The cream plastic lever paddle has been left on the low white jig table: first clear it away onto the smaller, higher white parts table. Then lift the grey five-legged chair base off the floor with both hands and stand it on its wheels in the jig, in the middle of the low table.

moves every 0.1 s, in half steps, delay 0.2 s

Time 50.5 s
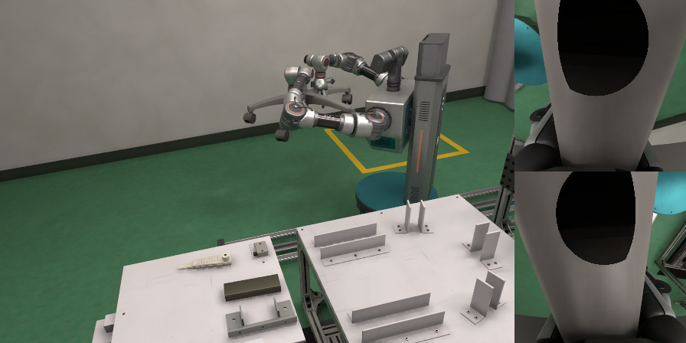C530 R558696776491599493549499413001t500522599i523479595m500542647r477480601e616660840 L526696740506599509410501544000t500476599i523520599m500459647r477520601e516661652

B505504539
B506505543
B507505548
B508506552
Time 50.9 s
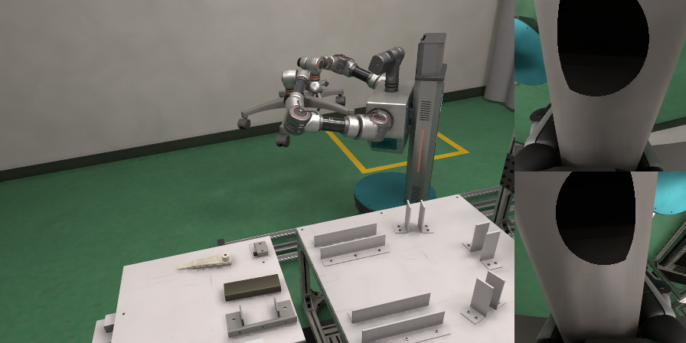C530 R549696765492599492557499418001t500522599i523479595m500542647r477480601e599660835 L521696726505599510406501534000t500476599i523520599m500459647r477520601e520661638

B510506555
B512506559
B513507562
B515507565
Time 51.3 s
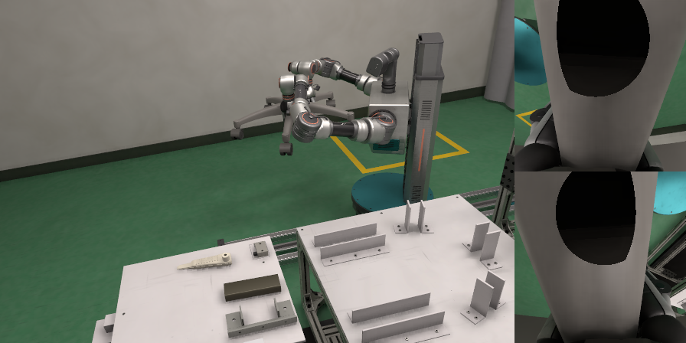C530 R537696747493599491570499428001t500522599i523479595m500542647r477480601e575660824 L515696704503599511402501519000t500476599i523520599m500459647r477520601e528661617

B516506569
L503490500501498502500 B518506572
B520506574
B521505576
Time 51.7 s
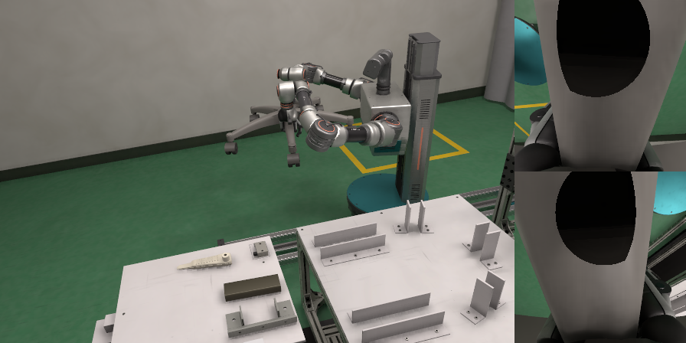C530 R524696722495599490583499444001t500522599i523479595m500542647r477480601e546660806 L511696677501599511400501499000t500476599i523520599m500459647r477520601e541661593

B522503578
B524502580
L501490502 B525501582
B526499583
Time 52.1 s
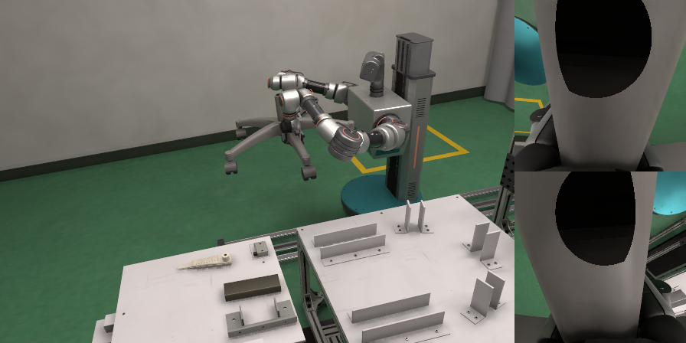C530 R513696693497599489594499465001t500522599i523479595m500542647r477480601e515660779 L512696645499599511403502476000t500476599i523520599m500459647r477520601e560661571

B526497584
B527496585
L504490502501498502500 B527494585
Rt500503499r500498494 L503490500 B526492585
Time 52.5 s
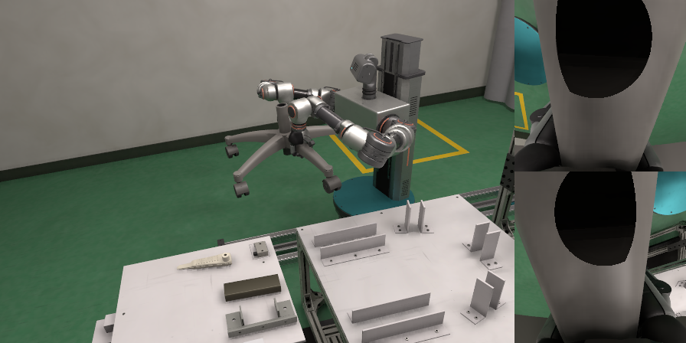C530 R508696661500599489599499489001t500522599i523479595m500542647r477480601e488660745 L519696615496599511412502452000t500476598i523520599m500459647r477520601e584661556

Rt500504497r500497490 B525491585
Rt500505495r500496487 B524489585
Rt500504489 B523487584
Rt500504488 B522487583
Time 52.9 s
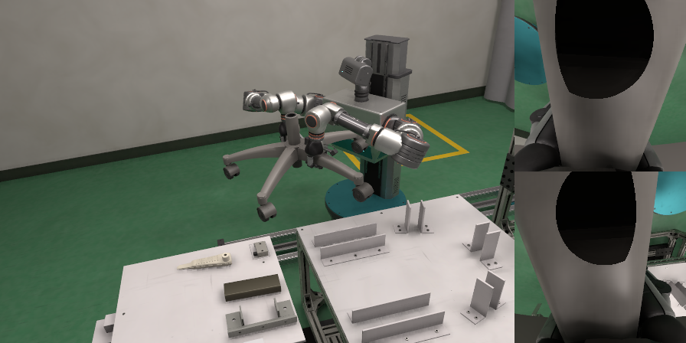C530 R510696631503599489599498516001t500523601i523479595m500542647r477480602e469660707 L533696589494599510428502431000t500476599i523520599m500459647r477520601e611661549

Rt500504488 B521486582
B518485580
B516485578
Rt500501500r500496494 B515485576
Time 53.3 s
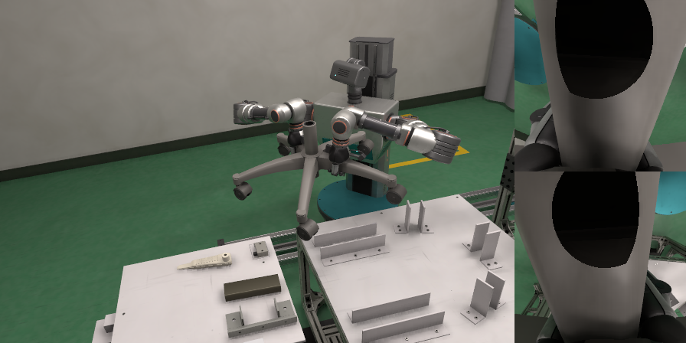C530 R520696606506599491591499540000t500523598i523480595m500542647r477481601e460660669 L552696571491599508448502415000t500476598i523520599m500459647r477520601e638661552

Rt500501499r500495490 B513484574
Rt500501498r500495488 B511485571
Rt500501492 L499488506498498501500 B509486568
Rr500495487 L501490502 B507487566
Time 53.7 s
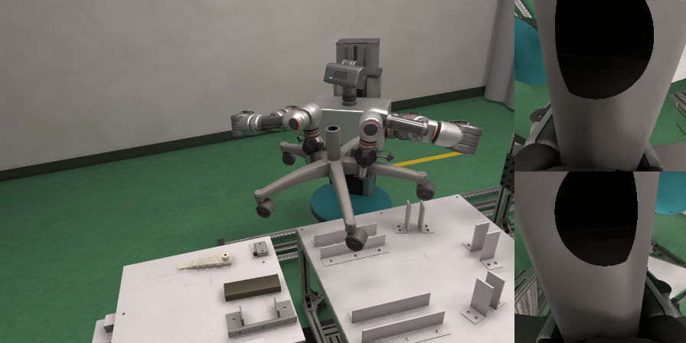C530 R533696588508599492579499561001t500523600i523480595m500542647r477480602e461660636 L573696562490599506470502405000t500476598i523520599m500459647r477520601e661661565

Rt500502490 B507488563
B505489559
B504489555
B504491551
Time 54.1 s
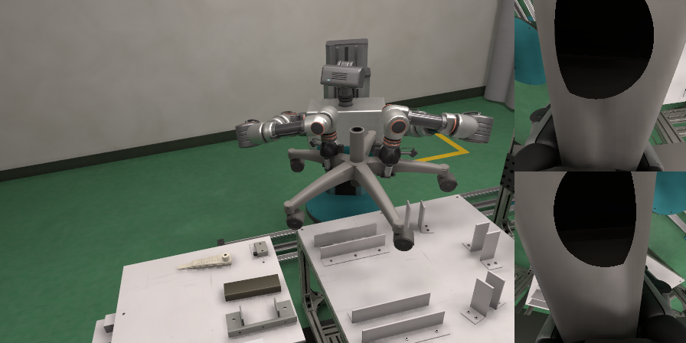C530 R549696578509599494565499576002t500522599i523479595m500542647r477480601e469660610 L593696560489599504490503401000t500476598i523520599m500459647r477520601e679661581

Rt500504499r500497494 B503492547
Rt500504497r500497490 B501493543
Rt500505495r500496487 B501494539
Rt500505489r500495487 B501495534
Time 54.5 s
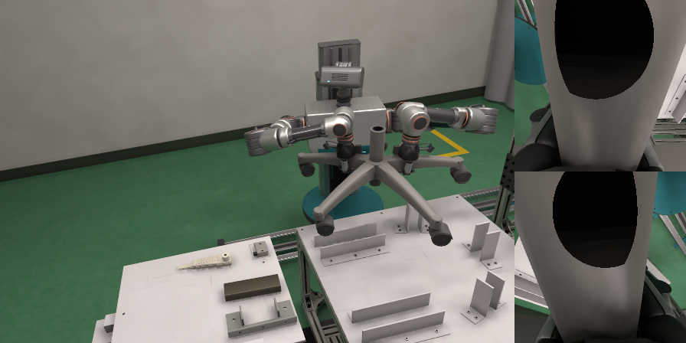C530 R563696574510599496552499585001t500523599i523479595m500542647r477480601e479660592 L610696563489599502506503400000t500476598i523520599m500459647r477520601e691661597

Rt500504487 B501495530
Rt500504487 B501496525
B500497520
Rt500502501r500497495 B500498515
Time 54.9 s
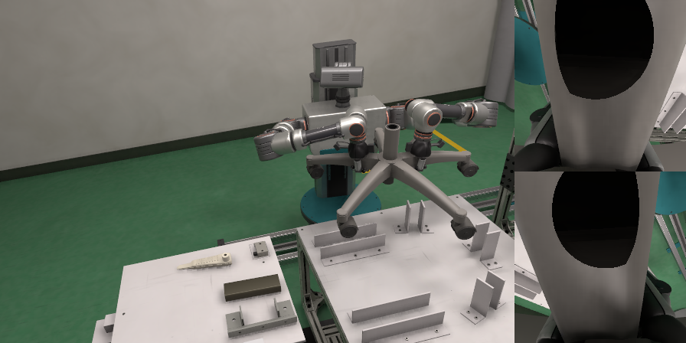C530 R574696573510599497543499590000t500524599i523480595m500542647r477480601e488660582 L621696567488599501517503401000t500476598i523520599m500459647r477520601e698661610

Rt500501499r500496492 B500499511
Rt500501498r500495488 B500499506
Rt500502494
Rt500502491r500495487
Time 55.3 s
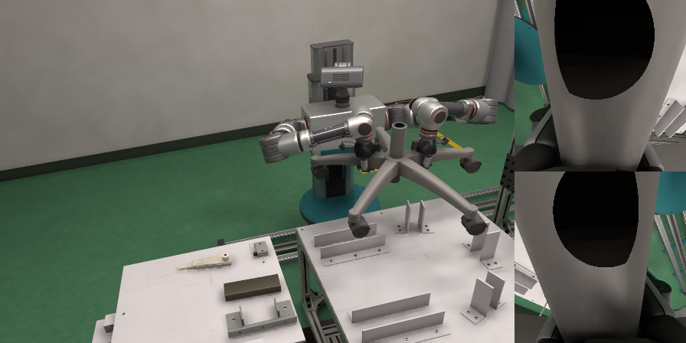C530 R579696573511599497538499592001t500523601i523480595m500542647r477480602e492660577 L626696570488599500521503402000t500476598i523520599m500459647r477520601e701661616

Rt500502490
hold
hold
R504492479500500500500 L504490479500498500500
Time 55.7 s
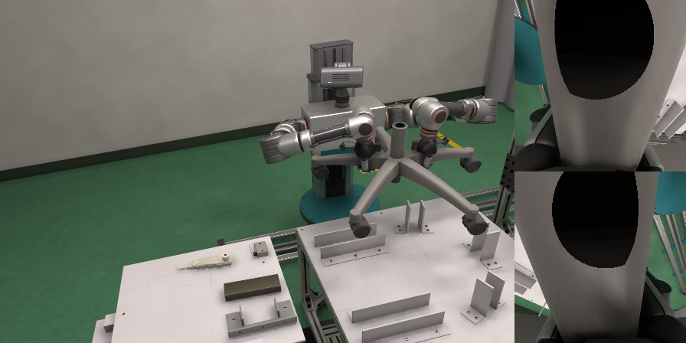C530 R579696573511599497538499592001t500523599i523480595m500542647r477480601e493660577 L626696570489599500522503402000t500476598i523520599m500459647r477520601e701661616

R511492456497500500500 L511490453
R516494434496504501500 L517494431498500501500
R519490421493504501500 L518492420494500502500
R520490416t500503500r500498495 L520490413e473504478
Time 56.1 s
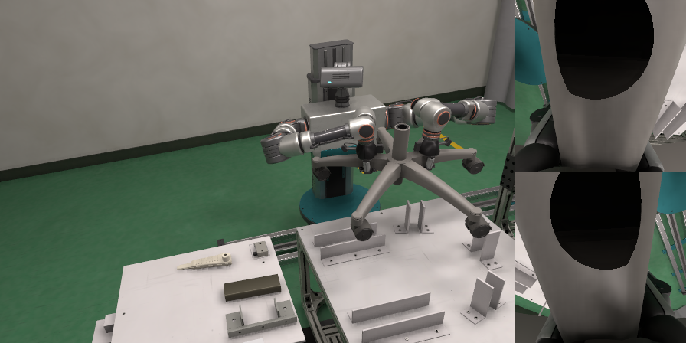C530 R580696568511599498537498593001t500523599i523480595m500542647r477480601e494660576 L628695565489599501522504402000t500476598i523520599m500459647r477520601e699661614

R520492413493502501500t500503497m500499500r500497492 L521490410493500501500e467498478
R520494413490504500500t500504495r500496489 L521492407493500501500e462502474
R522494411t500505492r500495487 L521490407491500502500e458502472
R522492411490502500500t500504488 L522490409e452498474
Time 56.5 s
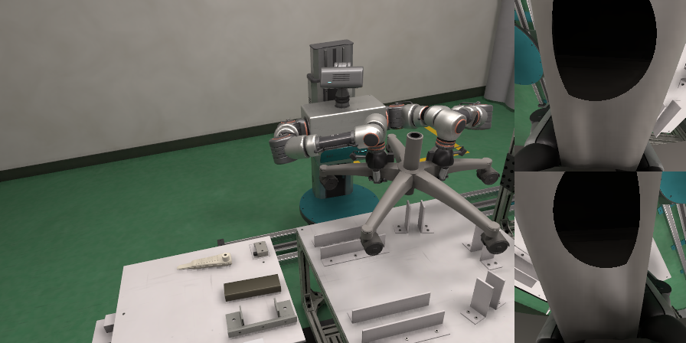C530 R585696549510599497539499592001t500523601i523480595m500542647r477480602e503661575 L632696545488599501520503402000t500476598i523520599m500459647r477520601e692663608

R520494413490502500500 L521490410490498500500e443496473
R519500414489504499500 L519496411490498500500e437502471
R518512420 L517510415491500502500e432508472
R513540439 L512540437e455520479
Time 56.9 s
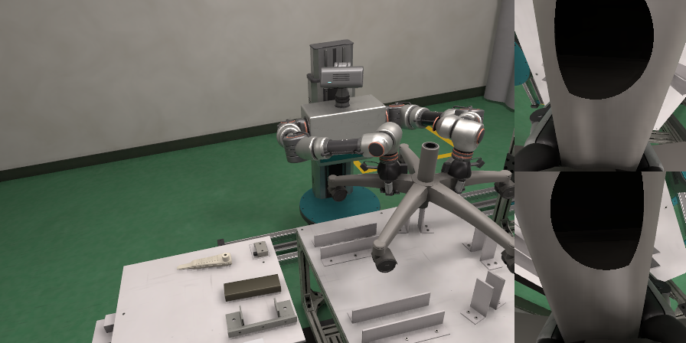C530 R589696529510599495540501592000t500524598i523480595m500541647r477480601e516661575 L637696525488599498519501402000t500476598i523520599m500459647r477520601e679663600

R509566463t500502500r500497494 L509564463e487536490
R504570482r500496491 L504568482e514540499
R500562497t500501499r500495488 L501560494e529538505
R498544504t500501493 L498542501e528528506
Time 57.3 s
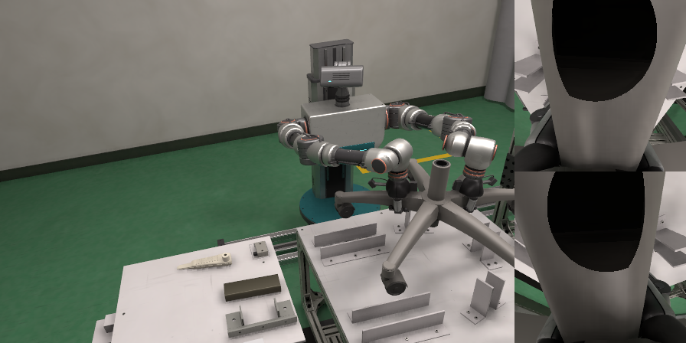C530 R592707515510599493541503591000t500524599i523480595m500541647r477480601e526666575 L640707510487599497518499402000t500476598i523520599m500459647r477520601e667668594

R498528504r500495487 L500526503496498501500e521520507
R500510503t500502491 L500508503e515510506
L500494503e509502505
Le509496505
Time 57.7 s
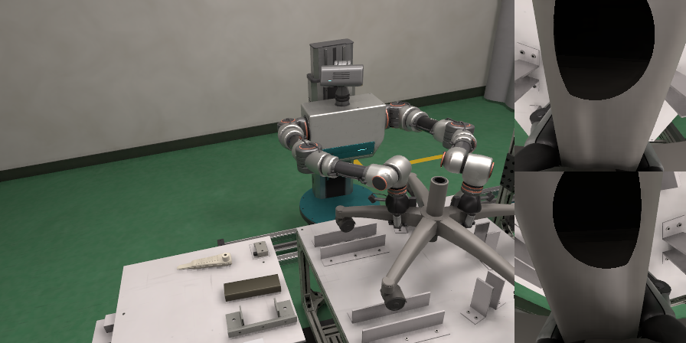C530 R592720514510599492541504591001t500523600i523480595m500541647r477480601e524672573 L640720509488599496518498402000t500476598i523520599m500459647r477520601e670675594

Rt500503500r500498495 L498488501496498501500
Rt500504497r500497492
R500490503t500504495r500496489
R500492503t500505491r500495487 L501490502
